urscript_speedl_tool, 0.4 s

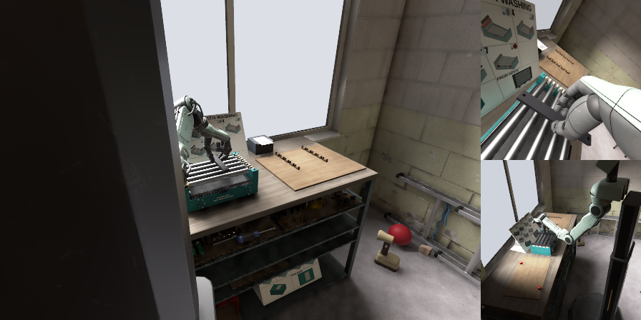R -103 464 964, -2 100 0, 89 2 45, 19, tips 19 36 149, 31 73 150, 9 74 150, -14 52 67. Base. Camera 633, 0 44 90, 100 1 0

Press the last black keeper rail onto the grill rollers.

speedl(in_tool([0.006, 0.180, -0.004, 0.02, 0.01, 0.02]), a=5)
rq_move(246)
set_thumb([0.000, 0.000, 0.000])
set_index([0.000, 0.000, 0.000])
set_middle([0.000, 0.000, 0.000])
set_ring([0.000, 0.000, 0.000])
set_base([0.000, 0.000, 0.000])
